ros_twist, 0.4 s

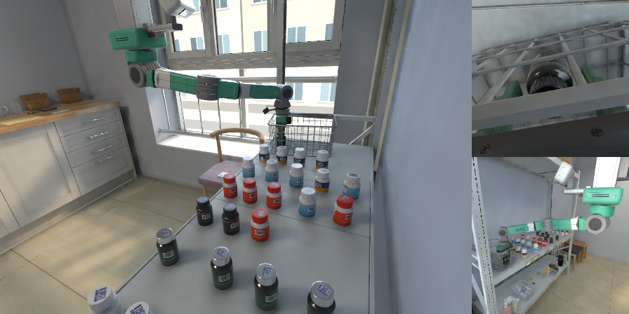R 604 224 50, 0 0 -100, -17 98 0, 70. Base. Camera 925 -872 457, -43 81 -40, 89 45 -6

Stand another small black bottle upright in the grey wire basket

twist: {linear: {x: 0.001, y: -0.005, z: 0.150}, angular: {x: 0.00, y: 0.00, z: 0.00}}
gripper: {position: 0.070}
cmd_vel: {linear: {x: 0.000, y: 0.000}, angular: {z: 0.000}}
